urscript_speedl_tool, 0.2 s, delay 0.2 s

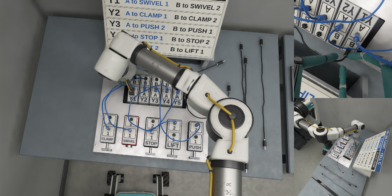R -56 973 348, 18 95 26, -98 14 17, 24, tips 0 -18 199, 16 9 199, -16 9 199. Base. Camera 1083, -1 97 24, 100 1 0

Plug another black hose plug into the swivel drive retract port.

speedl(in_tool([0.000, 0.000, 0.000, 0.00, 0.00, 0.00]), a=5)
rq_move(220)
set_thumb([0.000, 0.000, 0.000])
set_index([0.000, 0.000, 0.000])
set_middle([0.000, 0.000, 0.000])
set_base([0.000, 0.000, 0.00])
